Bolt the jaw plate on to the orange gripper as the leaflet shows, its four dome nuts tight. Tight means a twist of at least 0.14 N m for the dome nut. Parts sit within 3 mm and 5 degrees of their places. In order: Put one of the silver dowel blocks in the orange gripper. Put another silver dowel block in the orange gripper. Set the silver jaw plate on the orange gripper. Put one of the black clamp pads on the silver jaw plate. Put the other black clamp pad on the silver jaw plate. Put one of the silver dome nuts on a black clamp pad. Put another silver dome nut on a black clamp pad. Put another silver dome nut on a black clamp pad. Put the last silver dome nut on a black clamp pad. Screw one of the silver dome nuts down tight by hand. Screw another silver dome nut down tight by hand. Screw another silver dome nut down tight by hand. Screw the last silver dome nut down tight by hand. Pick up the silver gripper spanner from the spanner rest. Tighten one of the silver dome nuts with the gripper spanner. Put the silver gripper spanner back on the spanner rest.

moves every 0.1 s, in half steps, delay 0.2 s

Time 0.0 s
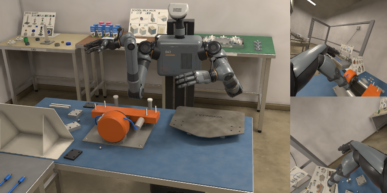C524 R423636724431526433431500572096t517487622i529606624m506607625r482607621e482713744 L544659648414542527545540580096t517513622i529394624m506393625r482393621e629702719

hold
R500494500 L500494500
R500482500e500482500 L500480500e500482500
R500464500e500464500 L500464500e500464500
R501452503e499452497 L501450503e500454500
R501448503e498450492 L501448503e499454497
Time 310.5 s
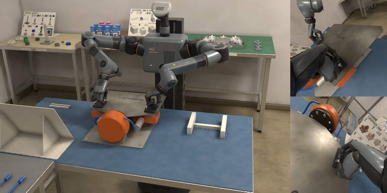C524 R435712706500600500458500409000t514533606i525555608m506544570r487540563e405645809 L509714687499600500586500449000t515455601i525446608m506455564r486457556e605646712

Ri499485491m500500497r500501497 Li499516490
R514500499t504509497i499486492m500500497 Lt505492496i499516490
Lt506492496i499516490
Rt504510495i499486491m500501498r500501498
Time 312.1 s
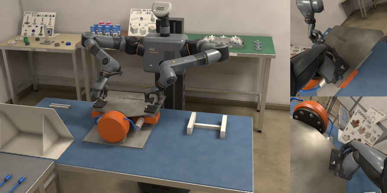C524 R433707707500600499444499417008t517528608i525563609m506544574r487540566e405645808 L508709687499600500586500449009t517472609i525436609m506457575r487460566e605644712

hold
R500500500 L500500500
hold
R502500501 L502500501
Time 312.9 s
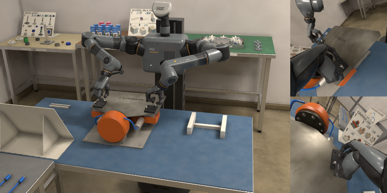C524 R435706707500600499444499417009t518528608i525563609m506544575r487540567e405645807 L510709687500600500586500449009t518472608i525436609m506457575r487459566e606644713

R460498466501474498500 L457494474500476500500e474492493
R461500467500472500500 L459498475500474500500e473486495
R471500475500478500500 L469500481499480502500
R483498485500470500500 L483500490499470502500
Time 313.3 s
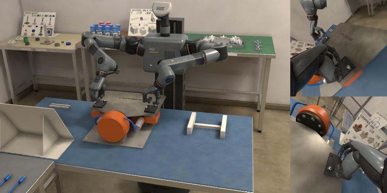C524 R429705701500600500455500411009t518528608i525563609m506544575r487540567e405645808 L504708683500600500591500459009t518472608i525436609m506457575r487459566e601643711

R494498494500448500500 L495500497500444500500
R499500502499432497500 L500498500500426500500e521438522
R501500503499432497500 L501498503499428502500e507420527
R499498502498440499500 L500498504499436502500
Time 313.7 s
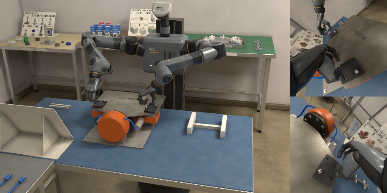C524 R425705698500600501481501402009t518528608i525563609m506544575r487540567e405644808 L499708680501600500599499485009t518472608i525436609m506457575r487459566e600639712

R500500500500446500500 L499500502499442502500e487438522
R500500500501444498500 L500500500499440502500
R500500500501440498500 L501502503500436500500
R502500501501436498500e503508464 L501502503502430501500e496506495
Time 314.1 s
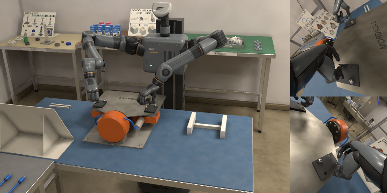C524 R425705698500600500526500403009t518528608i525563609m506544575r487540567e405643809 L499708680501600500594499534009t518472608i525436609m506457575r487459566e600624717

R502500501501430498500 L498500499499424502500
R500500500501416498500 L498500499499410502500e462502489
R500502500501404498500 L498498499499398502500
R498500499501400498500 L497498501499392502500e419490491
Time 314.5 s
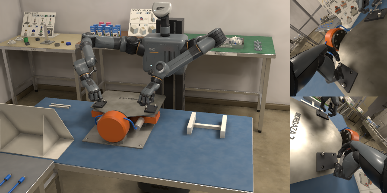C524 R425705698500600500567500425009t518528608i525563609m506544575r487540567e405645802 L500708681501600500566499575009t518472608i525436609m506457575r487459566e598624717

R498500499503400499500 L498500499500392500500
R500498500503400499500 L500500500501392498500e399500497
R502498501503412499500 L502500501503392499500
R500498500502450501500 L499500502500392500500e407518502
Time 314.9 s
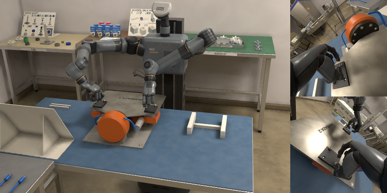C524 R425705698500600499599500487009t518528608i525563609m506544575r487540567e409652784 L499708680499600500495500600009t518472608i525436609m506457575r487459566e583623715

L500500504501404498500
L499500506501444498500
R499500502502500501500
hold
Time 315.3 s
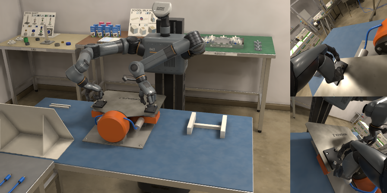C524 R425705697501600499596500527009t518528608i525563609m506544575r487540567e414655774 L500708680499600499427500569009t518472608i525436609m506457575r487459566e565626715

R503500499
hold
hold
hold
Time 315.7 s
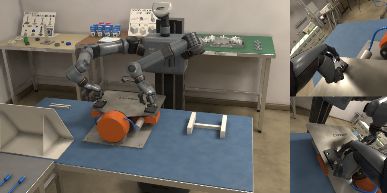C524 R425705698500600500596500528009t518528608i525563609m506544575r487540567e414655773 L500708680500600499422500563009t518472608i525436609m506457575r487459566e563627715

hold
R501512503 L501510498
R501522503 L499520497
R498526503 L498524496
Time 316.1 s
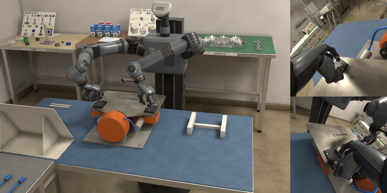C524 R425705698500600500596500527009t518528608i525563609m506544575r487540567e414655773 L500708681500600500422500563009t518472608i525436609m506457575r487459566e563627715

R499522502 L498518496
R501514503 L501510498
L502504501
hold
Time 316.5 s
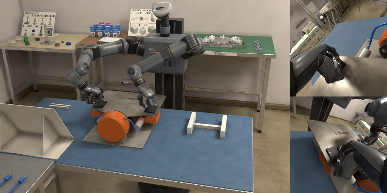C524 R424710698500600500596500527009t518528608i525563609m506544575r487540567e414657774 L499712680500600500422500563009t518472608i525436609m506457575r487459566e562629715

hold
hold
R500502500t500503500i500497500e501492498 L500502500t500498500i500503500
R503504499t500505500i500495500 L502506501t500496500i500505500
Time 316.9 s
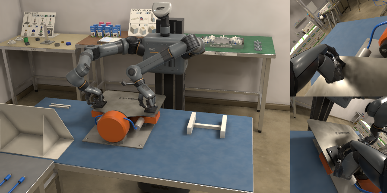C524 R425710698500600500596500527009t518528608i525563609m506544575r487540567e414657774 L499713680500600500422500563009t518472608i525436609m506457575r487459566e562630714

Ri500495500 Li500505500
Rt500499499i500495499 Lt500497500i500506500
R502500501i500495500 Li500506500
R502500501499506502500t500500499i500499500 L501500498500508500500t500500499i500500499
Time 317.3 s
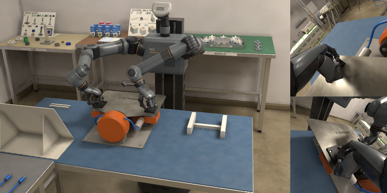C524 R425711698500600500596500527004t518530609i525558609m506544575r487540567e414656774 L499714680500600500422500563003t518468608i525441609m506457575r487459566e562630714

R500500500499546502500t500505498i500497498m500500499r500500499 L499500497500546500500t500498498i500503497m500500499e528480500
R498502499499588502500t501510497i500495496m500500497r500500497 L499498497500588500500t501494496i500507495m500500497r500500497
R497502501499608502500t501511496i499492495 L501496498500606500500t501492496i499508495
R499500502499612502500m500500497r500500497 L501498498500610500500t501491496i499508496m500500497r500500497e592482499
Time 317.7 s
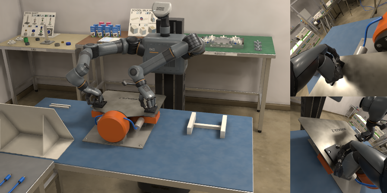C524 R425711698499600500600501505003t517530607i525556609m506544574r487540566e412655777 L499714679500600500438500579002t517468607i525443608m506457575r487459566e564629714

R499500502497608501500t502509497i499492496m500500497r500500497 L500496500500610500500t501492497m500500497r500500497
R498500503497604501500t503509497i499492496m500500497r500500497 L500496500499604502500t501491496i499509496m500500497r500500497e587496506
R498500503499596502500m500500497r500500497 L501496498499596502500m500500497r500500497
R499500502499586502500m500500497r500500497 L501496498499586502500t502491496m500500497r500500497
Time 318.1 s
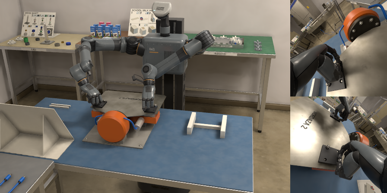C524 R424711698499600501573501432000t515533607i525555608m506544570r487540562e405650797 L499714679501600501513499599000t517467607i525444608m506456570r487459562e582625714

R499500502496578502500 L502498497499578502500e543498510
R501500503496568502500m500500497r500501498 L503498495499566502500t502490496i499508496m500500497r500499498
R501500503497554501500 L503498495500554500500
R502500501497550501500e501496505 L503498495500548500500e490468513
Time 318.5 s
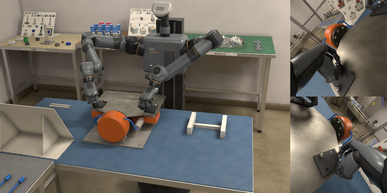C524 R423711698500600501521501402000t515533607i525555608m506544567r487540559e405645808 L498714679500600500569500573000t517466607i525446608m506456567r487459559e594625715

R502500501499548502500t504508496i499491495m500501498r500501499 L503498495500546500500m500499498r500499499
R502498501499548502500 L502496492500546500500e475472510
R502500501499546502500 L501498491500544500500e500510496
R502500501499544502500 L500498493499542502500e527550479
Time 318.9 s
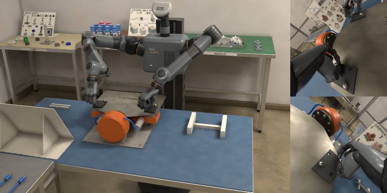C524 R423711698500600500484500401000t515533607i525555608m506544564r487541557e405644809 L498714680501600500590499543000t517466607i525447608m506456564r487458557e592619718

R502498501501542503500 L500498493500542500500
R502498501501542503500 L500498493500542500500e532580475
R502498501499544502500 L500496493500544500500e523586477
R502498501499562502500 L500498493501562498500e506600475
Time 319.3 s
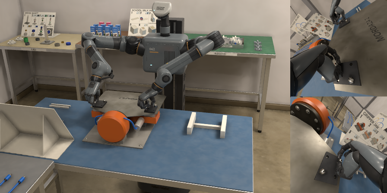C524 R423711699500600500454500411000t515534607i525556609m506545563r487542557e405646806 L498714680501600499599500513000t517466607i524447608m506455564r486458557e596626715

R503498502501584503500 L500498493501582498500
R503498502501598503500 L499498495503598499500
R503498502500606504500 L498498496502608501500
R503496502500582504500t504508497r500501499 L498498496503582502500e421534487
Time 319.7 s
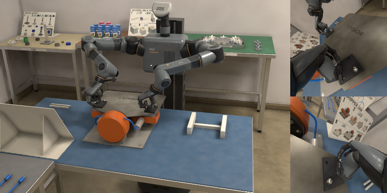C524 R423711699501600500416500446000t516534607i525556609m506545563r487542557e405649798 L498714680501600499593499463000t518466607i525447608m506455564r486458557e597645710

R504496500501540503500 L495498497503540499500
hold
L495496497500500500500
R503498499502500501500
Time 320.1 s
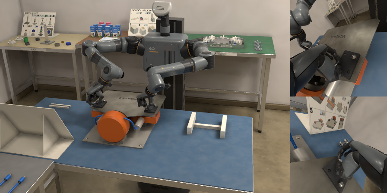C524 R423711700500600499401500489000t516534607i525556609m506545563r486543556e409653785 L498714680500600500566500424000t518466607i525447608m506455564r486458557e584653707

hold
hold
R497494501t503505498i499492496 L494496499t501493497i500505497
R495492501t501502500i500498499 L492494498t500498499i500502499
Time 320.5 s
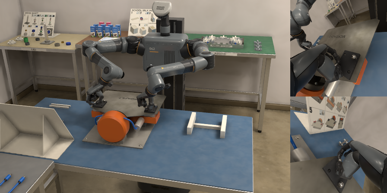C524 R423711700500600500401500490000t516534607i525556609m506545563r486543556e409653784 L498714680500600500566500425000t518466607i525447608m506455564r486458557e584653707

Rt500500499i500501500 L492492498t500501500i500499500
R496494502500494500500t500500499i500502500 L492494498500492500500t500501500i500499500
R496498500500466500500t500499499i500502500 L493494496500454500500t500501499i500499499
R497502498501438498500t500498499i500502499 L496496495500414500500t500502499i500499499e573466511
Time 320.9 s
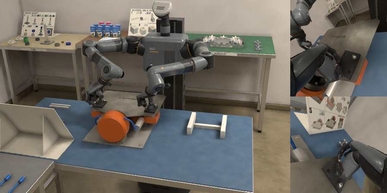C524 R423710700500600500401500489003t516532608i525557610m506545563r486543556e409653785 L498713680500600500566500425001t518468608i525445609m506455564r486458557e584653707

R498502499501428498500t500496501i500506500m500499502r500499502 L500496496500400500500t499505500i500494499m500500502r500501502
R498500499499430497500t501496500m500500506r500499505 L502498497502402501500t499505501i501493499m500500506r500501505e561438523
R497500498499438497500m500500506r500500506 L501498498501412503500t500502500i501493500m500502507r500501505e537422525
R498502499499448497500t501501500i500501500m500500506r500499505 L502498501501428503500t500498500i500498501m500501507r500501506e510420522
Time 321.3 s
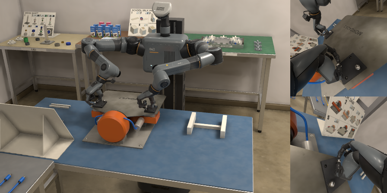C524 R422710699499600500414500449008t516528608i525562609m506544564r487542557e406651793 L498713679501600500597499474008t517472607i525440608m506455565r487458558e595647709

R499502497498454499500m500500505r500499505 L502498501501438503500m500500505r500501505
R502500497500458500500t500502500m500499505r500499504 L503498499499442502500
R502500497501458498500r500499503 L502500501499442502500e492458514
R501500498499456497500m500500502 L502500501502442501500m500500501r500500501
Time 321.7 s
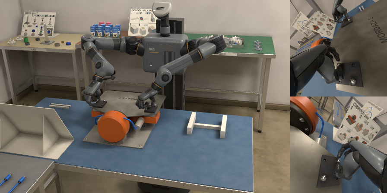C524 R422710699499600500439499421010t517528608i525564609m506544572r487541564e405648803 L498713678501600500597499526009t517471608i526436609m506457573r487460565e599632714

R500500500499456497500 L501500503502440501500
R500500500501456498500 L500500500499436502500
R501502498501442498500 L501498498499418502500e480512490
R501502498501428498500 L503500499499398502500
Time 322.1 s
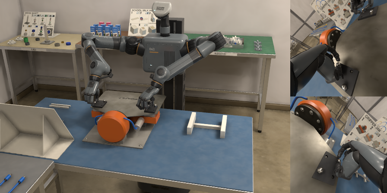C524 R423710698500600500468500405009t517529608i525564609m506544575r487540566e405646808 L499713679501600501576499565008t517471608i525436609m506456574r487460567e598628715

R500500500501422498500 L501498503499390502500e430496488
R498500499501422498500 L501498503500392500500
R502500497501420498500 L501498503501392498500e405498494
R507498497499418497500 L502502504501388498500
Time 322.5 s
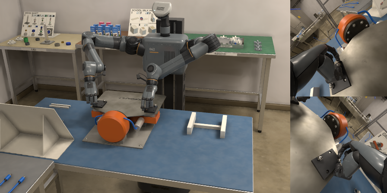C524 R423710698499600500519500402009t517529608i525564609m506544575r487540566e405645809 L499713679499600500514500599008t517471608i525436609m506456575r487460567e590629713

R508498498500416496500 L501500503501386498500e403516502
R506500501502416497500 L500500504503392499500
R504500500501418498500e511524436 L499500506501430498500
R504498500503418499500 L501502505501472498500
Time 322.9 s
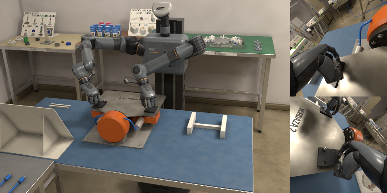C524 R424710697500600499571500430009t517529608i525564609m506544575r487540566e405647802 L499712679499600500437500578008t517471608i525436609m506456575r487460567e571631712

R506496501503418499500
R507498504503416499500
R504500505503416499500 L500500500
R502500504502422501500t500501500e533512431
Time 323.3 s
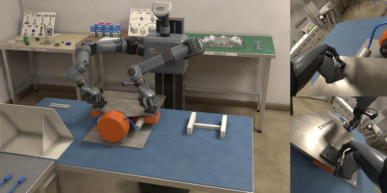C524 R424710698500600499598499482009t517528608i525564609m506544575r487540566e408653787 L500713680500600499422500563008t517471608i525436609m506456575r487460567e564634713

R501500503503450502500
R501500503503480502500
hold
hold
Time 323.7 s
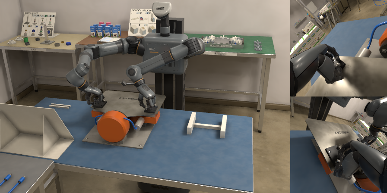C524 R425710698501600499596499527008t517529608i525564609m506544575r487540566e413656775 L500713680500600500422500563008t517471608i525436609m506456575r487460567e564633713

hold
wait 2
R499502502t500504500i500494500 L500502500t500496500i500505500
R499506502 L500506500
Rt500499500i499494500 Li500505500
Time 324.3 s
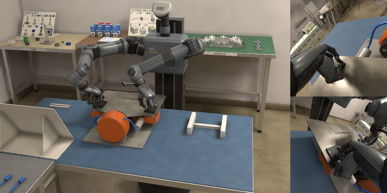C524 R425710698500600500596500527008t517529608i525564609m506544575r487540566e414656774 L499713680500600500422500563008t517471608i525436609m506456575r487460567e564634713

Ri499494499 Lt500502500i499505500
Ri499494499 Lt500500499i500502499
R500500500500506500500t500502499i500498499 L500500500500508500500t501496498i500504497m500500498r500500498
R498500499499536502500t501507497i500496496m500500497r500501498 L498500499500546500500t501491496i499507495m500500497r500500497
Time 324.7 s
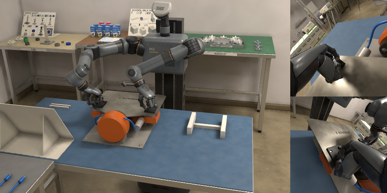C524 R425711698500600500596500527004t517529608i525557610m506544575r487540566e414657774 L499713680500600500422500563003t517469608i525441610m506456575r487460567e563634712

R497502498499568502500t501510496i499493495r500500497 L499500497500586500500t501491496m500500497r500500497e565476497
R497500498499586502500t501509497i499492495m500500497r500500497e467476574 L501498498500606500500t501490496i499508496m500500497r500500497
R498498499499590502500t502509497i499491495m500500497r500500497 L504498498498612499500m500500497r500500497
R497500498497590501500m500500497r500500497 L502498497500614500500i499508497m500500497r500500497e597490505
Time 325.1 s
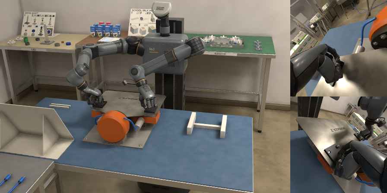C524 R424711698500600500600500502001t517532607i525555608m506544573r487541565e411656780 L499714679500600500446500584001t517467606i525444608m506456572r487460564e570632712

R496500500497590501500m500500497r500500497 L500498496500614500500m500500497r500500497
R495500501499592502500m500500497r500500497 L500498496499612502500t502491497m500500497r500500497e586500512
R493502500499588502500 L500498496499608502500
R496500500497574501500m500500497r500501497 L500498496499592502500m500500497r500499498
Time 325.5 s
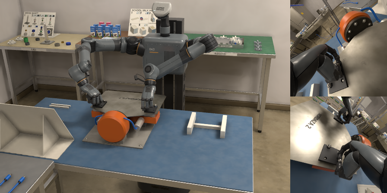C524 R424711698499600500580501440000t516532607i525555608m506544569r487540561e406650796 L498714679501600500526499597000t517467607i525445608m506456568r487460560e589630712

R496500500497556501500 L500500496502570501500e509474512
R496502500499548502500m500500497 L500500496502560501500
R495502501499546502500m500501498r500501499 L500500493500558500500m500499499r500499499
R496500502499544502500 L498498492499554502500
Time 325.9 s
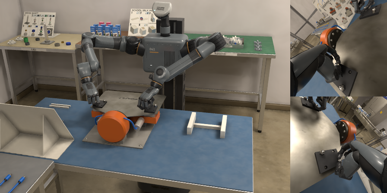C524 R423711698500600500538500407000t516532607i525555608m506544566r487541557e405645806 L498714679501600500581499559000t517466607i525445608m506456565r487459558e597627715

R497500501497542501500 L497500493499550502500e510536487
R497502501497540501500 L497500493500548500500e527572479
R497500501500540500500 L499500495501550498500e522588476
R495500501502552501500 L496500495501566498500e507608474
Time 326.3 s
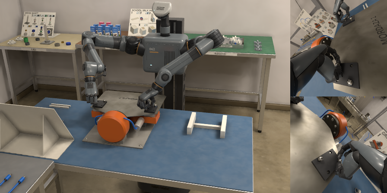C524 R423711698500600500506500400001t516532607i525555608m506545564r487542557e405644809 L498714679500600500597500523000t518467607i525446608m506455564r487458557e596627715

R493502503501570503500 L496500495500586500500e479612473
R495500504499582502500e500510472 L496500495502600501500
R495500504499586502500 L495500497501608498500
R495500504499588502500 L494500499503588499500
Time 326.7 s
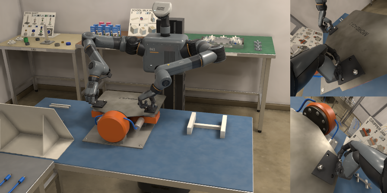C524 R423711698500600500468500405001t516532607i525555608m506545564r487542557e405646808 L498714680500600499597499474000t518467607i525446608m506455564r487458557e598647710

R497500505499590502500 L494500499503546499500
R498498503501590503500
R500498504501590503500e521514424
R500498504501570503500
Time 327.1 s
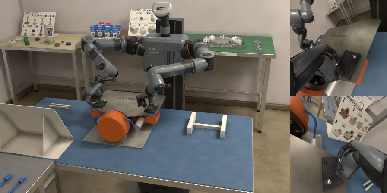C524 R423711699500600499417500444001t517532607i525555608m506545564r487542557e406650797 L498714680500600500566500425000t518466607i525445608m506455564r487458557e584655707

R498498503501534503500
R499498502500508500500
L496500500
Lt500491496r500499500
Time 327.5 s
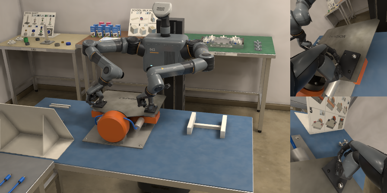C524 R423711700499600500401499489001t517532607i525555608m506545564r486542557e409652785 L498714680500600500565500424000t518466607i525445608m506455564r487458557e583655707

hold
hold
R497496501t501505498i499495498 L494496499t501495498i500504498
R497492501t500499500i500499500 L492492498t501500500i500501500r500501500
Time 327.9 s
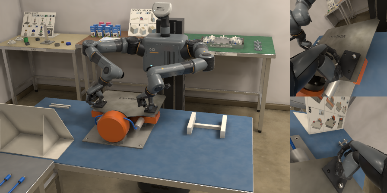C524 R423711700499600500400499490001t517532607i525555608m506545564r486542557e409653785 L498714680500600500565500424000t517466607i525445608m506455564r486457557e583655707

Ri500501500 Lt500501500i500499500
R499494502500492500500t500499499i500502499 L494494499500492500500t500501500i500499500
R498498499501462498500t500499499i500502499 L495496497500458500500t499502499i500498499
R498502496499430497500t500498500i500503500 L498496496499422502500t500502500i500498499
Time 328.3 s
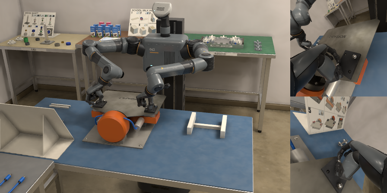C524 R423710700499600500401499490004t516530608i525556609m506545564r486542557e409652785 L498713680500600500565500424002t518468608i525444609m506455564r487458557e583655707

R498502499499414497500t501496500i501506500m500499504r500499504 L501496498499404502500t500504501i501494499m500501504r500501504e584462516
R501502498501412498500t501496500m500500506r500499505 L504496500501402503500t500503500i501494500m500501507r500501505
R502502497501420498500t501498500m500500506r500499505 L503498499501414503500t499501500i500496500m500501507r500501505e544434520
R500502496499432497500t500502500i500502500m500500506r500499506 L500502500501428503500t499499499m500500506r500501506e513408522
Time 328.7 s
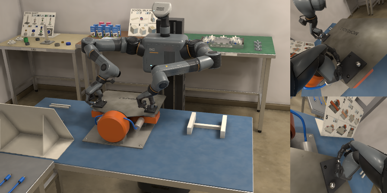C524 R422710699500600500413500450008t517528607i525560609m506545565r487542557e406650795 L497713679501600499593499463007t518471608i525440609m506456565r487458558e595651709

R499500497499440497500t500504500m500499505r500499505 L501500498499434502500m500500504e492406521
R500500500499442497500t500503500 L503498499500436500500t500499500m500500503
R503500499499444497500m500500502 L502498504502440501500r500500502
R501500498499446497500r500500501 L502500501501442503500r500500501
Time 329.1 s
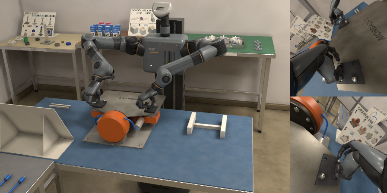C524 R422710699499600500449500414010t517527607i525563608m506544573r487540565e405647805 L498713678501600500598499519009t517472607i526436609m506457573r487460565e600634713

R499500497499440497500 L501500498499434502500e499508497
R501502498501430498500 L503500499499422502500
R500502500501424498500 L502498501499414502500
R501500498501422498500 L501500503500412500500e456502487
